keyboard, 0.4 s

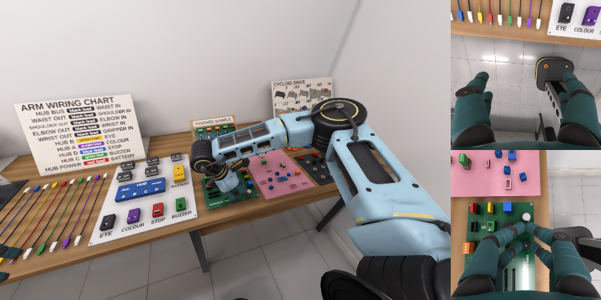R 50 450 321, 48 87 14, 27 0 -96, 0, tips 19 -7 130, 19 6 130, -19 13 132, -19 -12 132. L -434 311 50, 0 100 0, 94 0 35, 112, tips 19 66 131, 19 -66 131, -19 -66 131, -19 66 131. Base. Camera 1301, 0 63 77, 100 0 0

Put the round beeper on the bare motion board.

R> f8 s1
